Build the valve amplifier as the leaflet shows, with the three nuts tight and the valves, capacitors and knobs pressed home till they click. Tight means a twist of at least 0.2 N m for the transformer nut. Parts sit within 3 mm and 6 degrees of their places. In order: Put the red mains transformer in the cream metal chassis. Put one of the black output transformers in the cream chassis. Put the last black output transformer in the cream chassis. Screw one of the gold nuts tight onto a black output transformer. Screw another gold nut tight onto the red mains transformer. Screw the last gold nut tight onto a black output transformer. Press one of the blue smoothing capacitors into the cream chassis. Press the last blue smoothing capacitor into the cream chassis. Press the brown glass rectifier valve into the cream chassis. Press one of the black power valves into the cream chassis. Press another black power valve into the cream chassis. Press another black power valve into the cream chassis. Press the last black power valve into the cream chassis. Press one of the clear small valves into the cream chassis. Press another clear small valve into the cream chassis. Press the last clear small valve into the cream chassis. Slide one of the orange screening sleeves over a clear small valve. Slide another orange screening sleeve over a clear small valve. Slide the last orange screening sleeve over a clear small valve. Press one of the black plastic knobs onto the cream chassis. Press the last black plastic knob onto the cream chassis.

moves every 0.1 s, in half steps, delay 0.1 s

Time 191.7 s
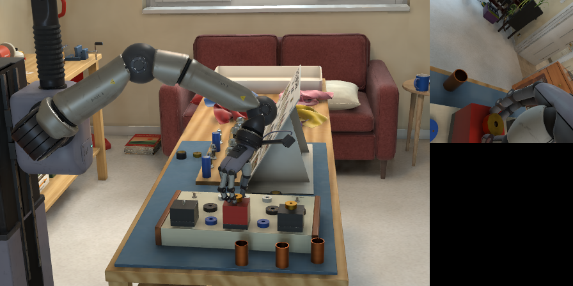C518 R507648604498600501435499424025t510520604i520556606m506559605r491536547e456574626

R499496503499370503500t502497500i500509499m500503500r500498505
R498498501499372503500i500505500r500498506
R496498501500372500500t502500500i500501500r500499505e434438486
R497498503500372500500t501500500i500499500
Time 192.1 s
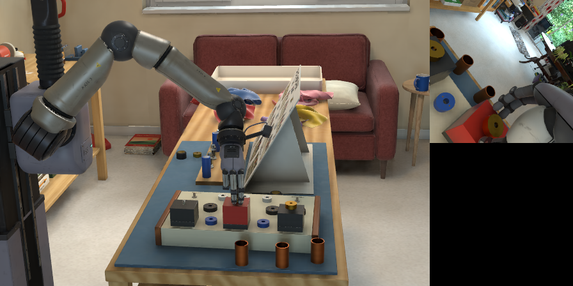C518 R507648603497600498506498400034t511516604i520564605m506562605r491534552e445562629

R497498505500372500500i500499500r500500502e443452462
R497500505500378500500
R497500505500412500500
hold
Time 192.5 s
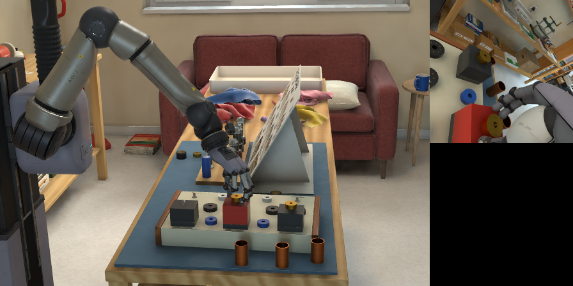C518 R508648603499600496572498431034t512516604i520563605m506562605r491533555e436553623

R499498503500486500500
hold
hold
R502498499t500503500i500497500m500497500
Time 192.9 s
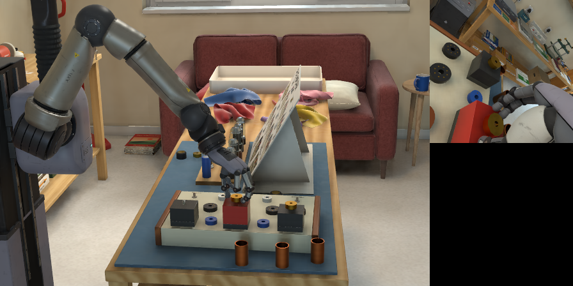C518 R508648604499600496580498440034t512516604i520563605m506562605r491533555e434552622

R502500499500502500500t500510500i500489500m500490500
R502500499t501508499i499496499m499496499
R503500501500506500500t500501500i500498500m500498500
R501498502500526500500t501503500i500498500m500498500
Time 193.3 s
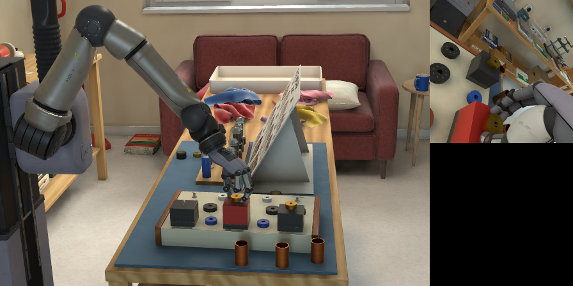C518 R508648603499600496580498440022t512521604i520556605m505557605r491533555e434552621

R501498502500548500500t502517495i499491498m500491497r500501499
R501498502500562500500t503530488i498485495m499486494r500500497e520516521
R501498502500568500500t504534484i498484494m499484492
R500498500500570500500t506532485r500500498
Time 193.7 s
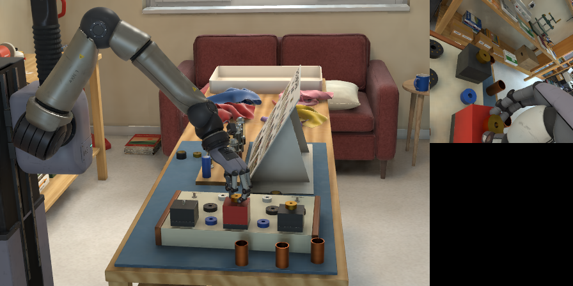C518 R508648604498600496561498421018t510524604i520552604m505555605r491534553e436553624

R499498498500570500500t509533485m499482492r500500498
R499496498500570500500r500500498e534528514
R499498498500570500500t512531486i497489496m498482492r500500498
R497498499500570500500t513527489i497492497m498485494r500501498
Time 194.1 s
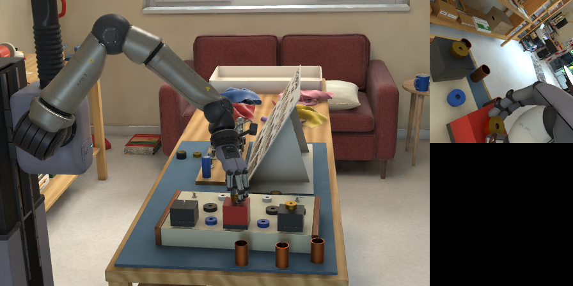C518 R508648604497600498523498403016t505524603i521550604m507556605r491534551e441558627

R497498499500570500500t515524491i498494498m498486495r500501498
R496496499500570500500t516522492i498495498m498488495r500501498
R496498499500570500500t516520494i498496499r500501498e537538496
R496498499500572500500t517518495i498496499m498488496
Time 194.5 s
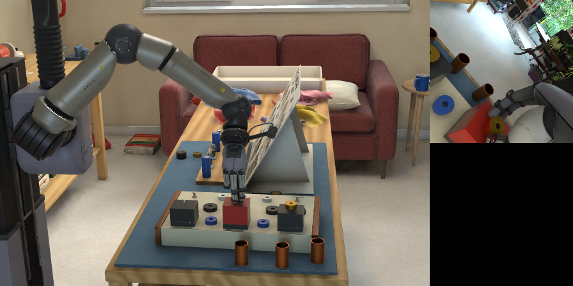C518 R508648604496600499482499402017t505524603i521550604m506557606r491535548e447563629

R496498499500572500500t516517495i498496499m498487495r500501499
R490498501500572500500t504516495i499495499m498483494
R491498505500566500500t495507498i499494498
R495498510500546500500t492504499m500491497
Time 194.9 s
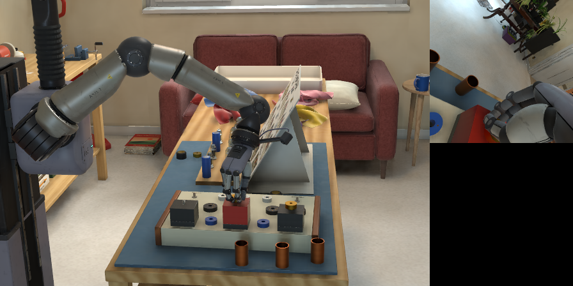C518 R508648602497600500443498418000t522538600i519547604m504552605r491536547e453570627

Rt492501500i500498499m501493497
Rt493497501i500500501m501495498
Rt492495502i500501501m500495499
Rt492493503i500502501m499496499r500500501
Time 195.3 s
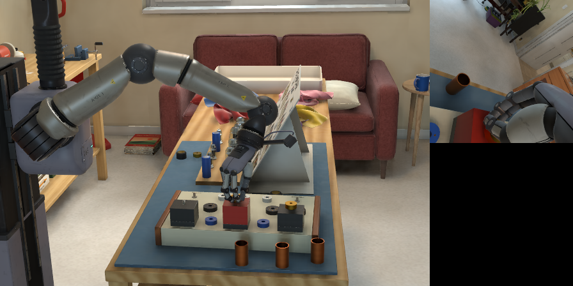C518 R508647602497600501431498428001t521537601i519547604m506554606r491536547e456574626

Rt493492503
R496500512t492490503i501505501m500499499r500499503
Rt492485502i501510500m500504499r500498505
Rt491482502i500512500m500508499r500498506
Rt491481502i500510500r500499505
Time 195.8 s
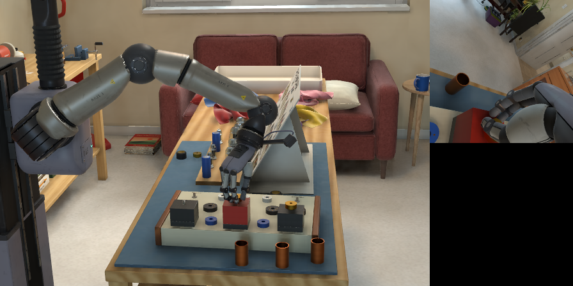C518 R507647603497600501431498428010t522533602i520555605m506557605r491534551e456574626

Rt489479503i500505500
Rt487479502
Rt495494500
Rt500502500
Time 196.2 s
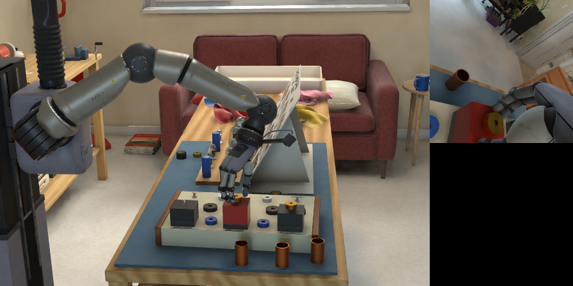C518 R507647605496600501431498428038t511511604i520562605m506563605r491534555e456574627

Rt502505500
R499498504500490500500
R499498504500456500500t501502500e481472506
R499498504500414500500
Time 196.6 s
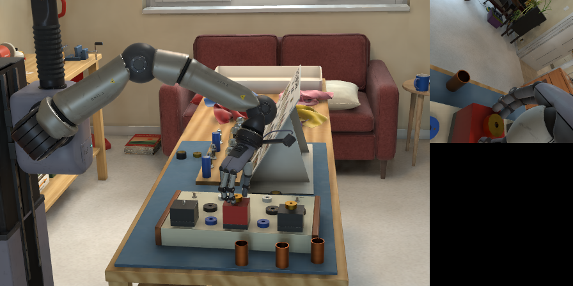C518 R507648604496600501434498425034t512515604i520562605m506563605r491534555e456574627

R499500503500386500500
R497498503500374500500e435428507
R497498503500372500500
R497498503500378500500
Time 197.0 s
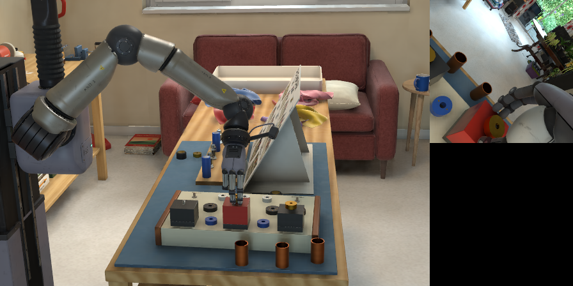C518 R508648603496600499493498400034t512516604i520562605m506563605r491534555e448564629

R497500503500414500500e456462483
hold
hold
hold
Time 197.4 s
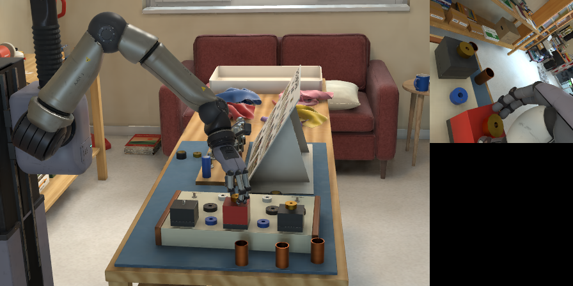C518 R508648603497600497539498408034t512516604i520562605m506563605r491534555e440556626

R501498502
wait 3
R500500500
hold
R500498500
hold
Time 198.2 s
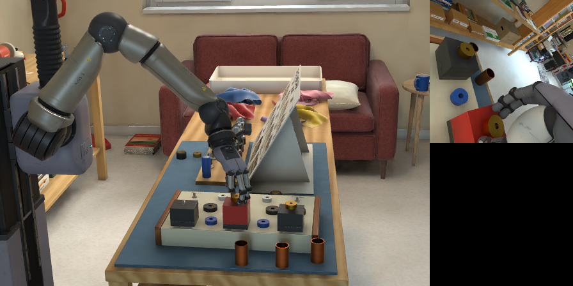C518 R508648603497600497539498408034t512516604i520562605m506563605r491534555e440556626

hold
Rt500508500i500492500m500492500
R497498503t501504500i500499500m500498500
R497498503500502500500t501515497i499493499m499493498r500500499
R497498503500506500500t500499500i500495500m500495500r500500501
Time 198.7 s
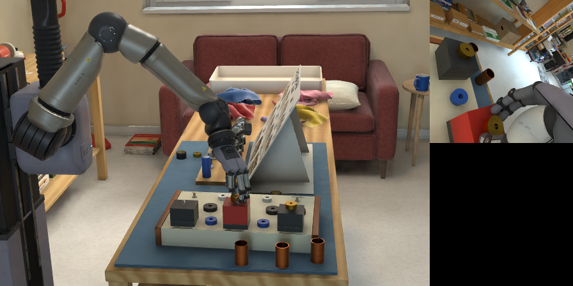C518 R508648603497600497539498408026t513520604i520559605m505559605r491534555e440556626

R498498501500524500500i500496500m500496500
R499498498500542500500i500497500m500502500
R500498500500556500500t501514497i499496499m500495498r500500499
R501498502500562500500t503527491i499490496m499489495r500500497
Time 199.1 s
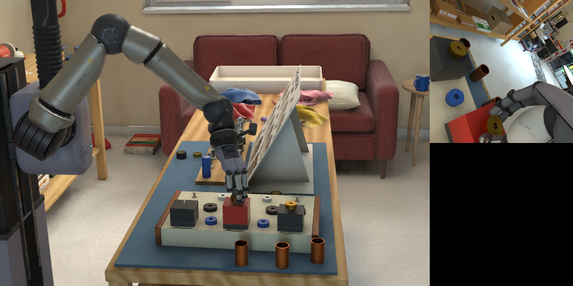C518 R508648603497600498524499403023t512520604i520554605m505557605r491534556e441558627

R499498503500562500500t503522493i499492497m500490497
R498498501500562500500t505522493i498492497m500489496r500500498e532530502
R496498499500562500500t507524491i498490497m500487495r500500498
R496498499500564500500t509528489i498488496m499485494r500500498
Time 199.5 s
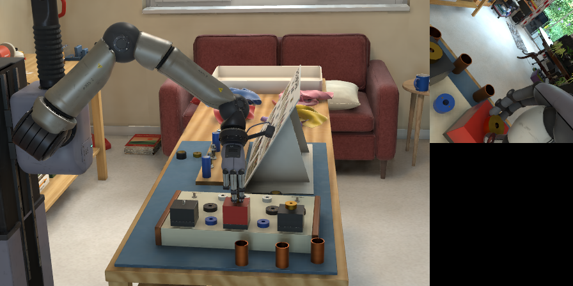C518 R508648604496600499487499401019t508523604i520553604m506556605r491534553e446563629

R497498499500564500500t511531486i498486495m498485493r500500498
R498500501500560500500t512532485i497486494m498484492r500500498
R496500501500542500500t514530487i497488495m499485493r500501498
R494500502t512527488i497490496m500485493r500501498
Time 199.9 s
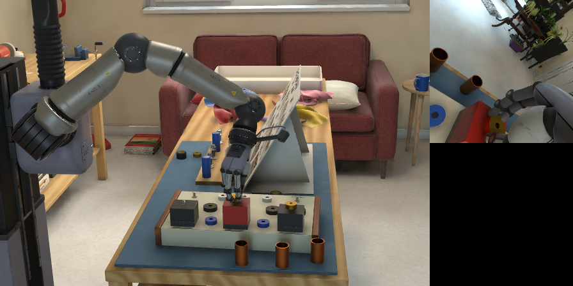C518 R508648604496600500452499412016t509525603i520550604m504556605r491534550e452569629

R492498503t510526489i497491497r500501498
Rt509525489i498492497r500501498
Rt509525490
Rt507519493i499494497m499489495
Rt502507499i499498500m500496499
Rt500499500i499501500m500501500r500499501
Rt500498500i499502500m500502500
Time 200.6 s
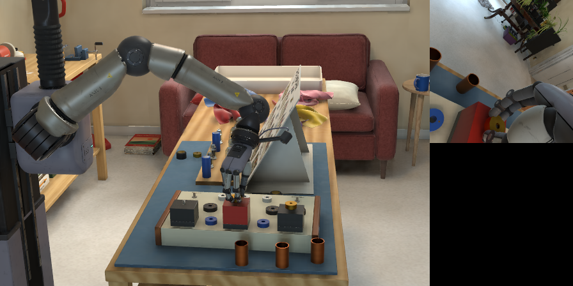C518 R508648604496600501448499415017t511524604i520551604m505557605r491536547e453570628

Rt500498500i500503500m500503500r500500501
Rt500497500i500503500m500504500
Rt501494500i500508500m500504500r500499503
Ri500509500r500499505
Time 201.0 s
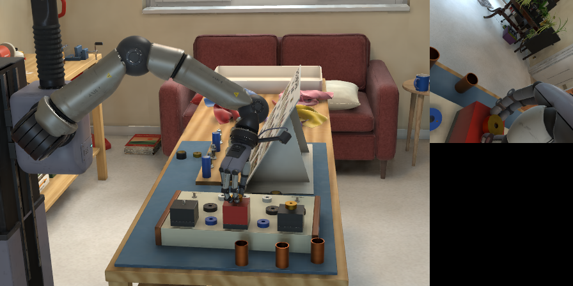C518 R507648604496600501447499415024t511520604i520555605m506560605r491535548e453570628

Rt501497500i500506501
Rt501499500r500500504
hold
hold
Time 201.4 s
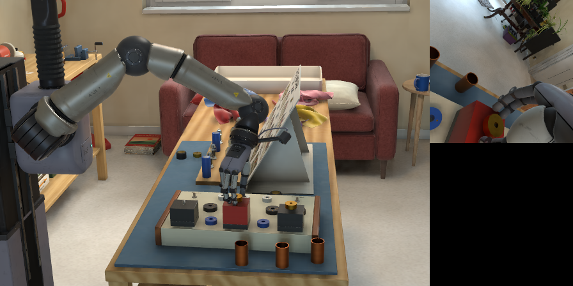C518 R507648604496600501448499415034t512516604i520563605m506563605r491534553e453570628

R499498503500492500500
R499498503500464500500e484478501
R499498503498434501500r500500501
R498496501497410499500
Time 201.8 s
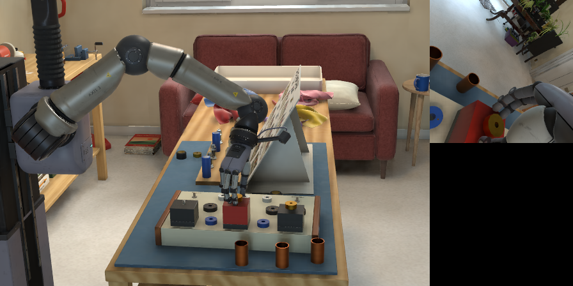C518 R507648604496600501453499412034t512516604i520563605m506563605r491534555e452569628

R498496501499408498500e451450499
R499498503500432500500
hold
hold
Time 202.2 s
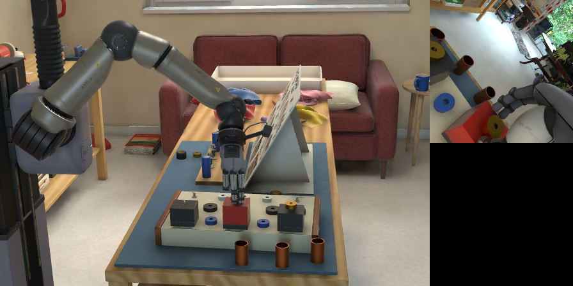C518 R508647603497600498501498400035t512516604i520563605m506563605r491534556e445561629

hold
hold
R496498501t500503500i500495500m500496500
R496498501500502500500t500511500i500489500m500490500
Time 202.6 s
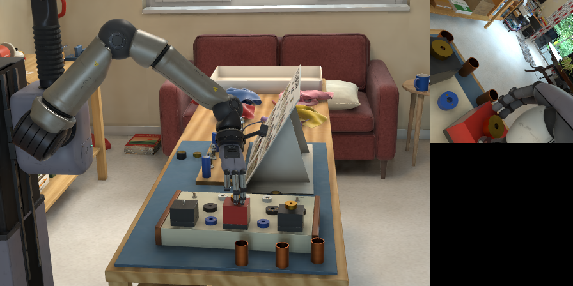C518 R508648603496600498506498400034t512516604i520563605m506563605r491534556e444561629

R497498503500504500500t501508499i499496499m500496499r500500499
R497498503500506500500t500501500i500497500m500498500r501500500
R499498503500524500500t501507499i499495499m500496499r500500499
R498498501500542500500t502520494i499488497m499489496r500500498
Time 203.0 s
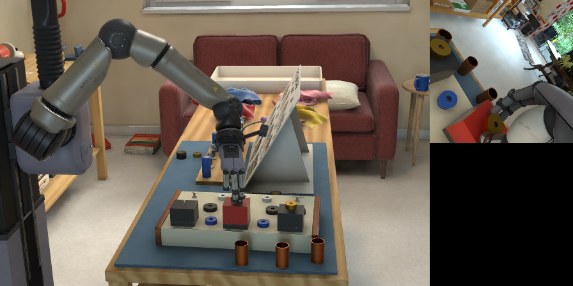C518 R507648604496600498504498400023t512521604i520556605m506557605r492534555e444561629

R500498500500556500500t504532487i498483494m499484493
R500498500500562500500t503526490i498487495m499488495r500500498
R498498501500562500500t504523492i498489496m499489496r500500498e533534491
R496498499500562500500r500500498
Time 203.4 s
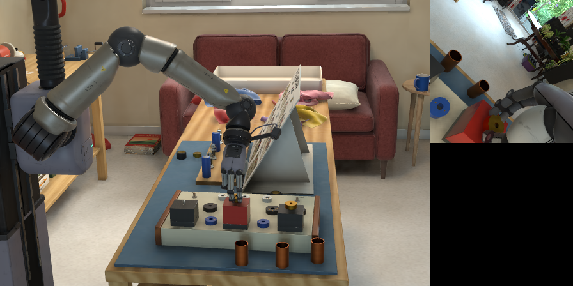C518 R508648604496600500471498404017t512524604i520552605m505555605r492534553e448565630

R496498499500562500500t505523491m500487495r500500498
R494498502500564500500t507526489i498489496m500485493r500500498
R494498502500564500500t508527488m499484493r500500498
R494498502500560500500i497490496r500500498
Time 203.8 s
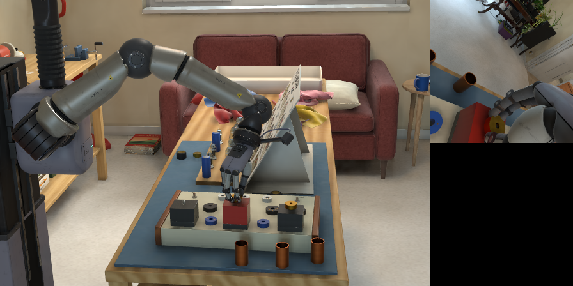C518 R508648604496600501439499421016t508525603i521550604m506557605r492534550e454571628

R492498503500544500500t511525490i497492497r500501498
Rt513524491i498494498m499485494r500501498
Rt515523491i498496498m499484493
Rt516522492m499485493r500501499
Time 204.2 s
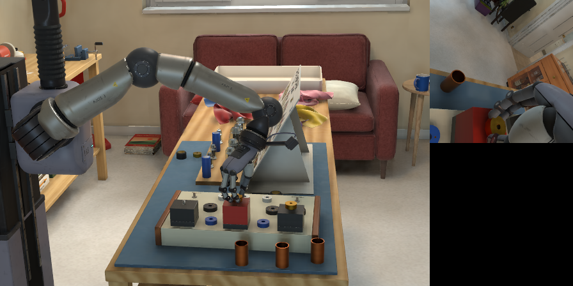C518 R508648603497600502422499437016t505524603i520549604m506557605r492535548e457576625

Rt516520493i498496498m499486494r500501499
Rt512515496i498496499m499490496
Rt503505499i499498500m500496499
Rt498500500i500499500m500501500r500499501
Rt499498500i500501500m501502500
Rt500498500i500503500m500503500
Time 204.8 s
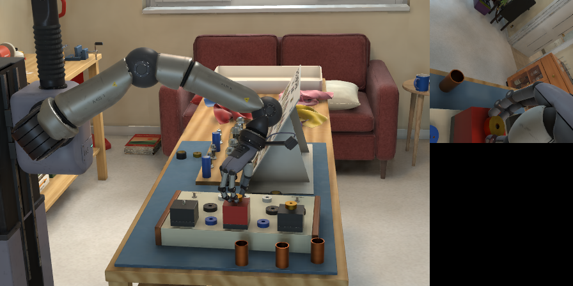C518 R507648604497600502422499438020t505522604i521551605m505558605r492535547e457576625

Rt500497500i500504500m500504500
Rt504489500i500513500m500510500r500499503
Rt505491501i499515500m500506500r500499505
Rt505494501i499510500
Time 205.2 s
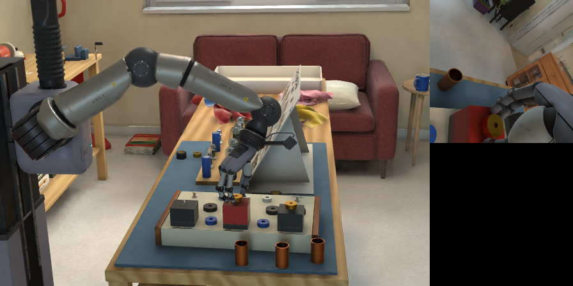C518 R507648604497600502422499438035t507515604i521561605m505565605r492534550e457576625

Rt504498500i499503500r500500504
Rr500500503
hold
Rt501500500
R499498503
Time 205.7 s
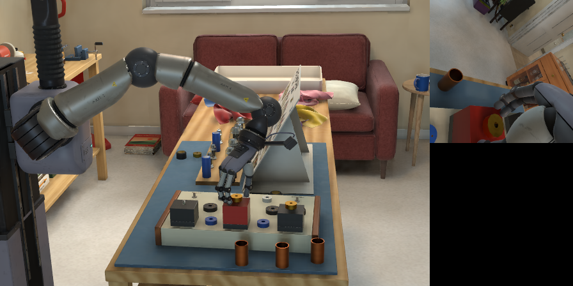C518 R507648604497600502422499438042t513512604i520567605m505567605r492534555e457576625

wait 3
R497474505500494500500
R498454513500484500500
R498448539500460500500e470458523
R499462566500438500500e462452525
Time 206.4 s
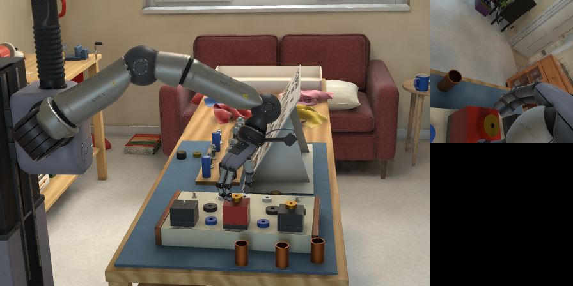C518 R507644605496600502424499435042t513512604i520567605m505567605r492534555e456574626

R497476585500424500500e459452522
R500486593500418500500e461456517
R500492593500418500500e466462507
R501496590499418498500e469468508
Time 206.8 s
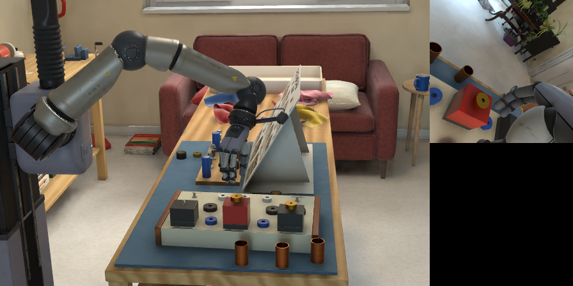C518 R507639617496600500456499410042t513512604i520567605m505567605r492534555e450567630

R502498588501418497500e468470513
R502498588502418499500e471474508
R500498589500418500500e478478499
R500500589500418500500e480482496
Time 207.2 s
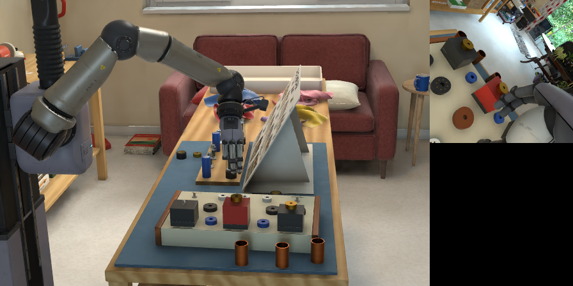C518 R508639631497600498504499400042t513512604i520567605m505567605r492534555e444561632

R500500589500418500500e481484500
R503498590502418499500
R501498590502420499500
R501500584502424499500
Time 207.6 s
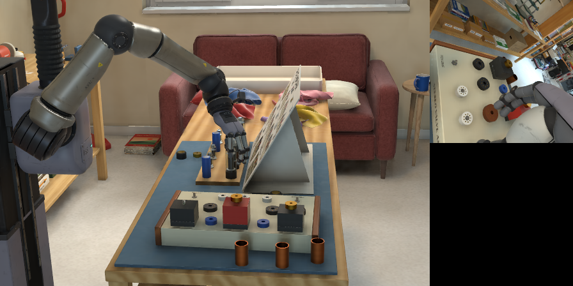C518 R509639647498600497551498414042t513512604i520567605m505567605r492534555e441558632

R501500559500448500500
R499500530
hold
hold
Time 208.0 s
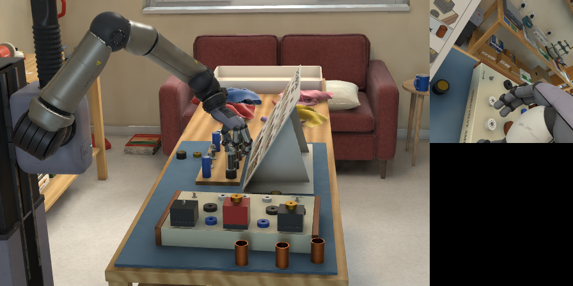C518 R509639658499600496577499437042t513512604i520567605m505567605r492534555e439557633

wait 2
R498498501500500500500
B495506500
B485515500
B474525500
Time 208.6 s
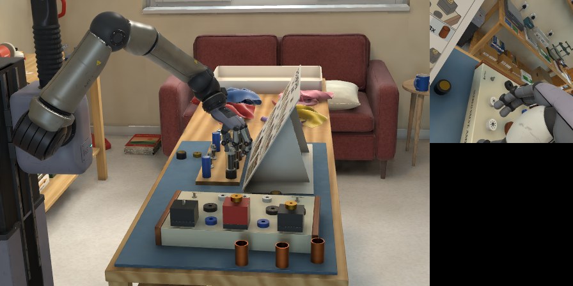C518 R509639658499600497577499437042t513512604i520567605m505567605r492534555e439557633

B466533500
R494496506 B460540500
B457543500
B456543500
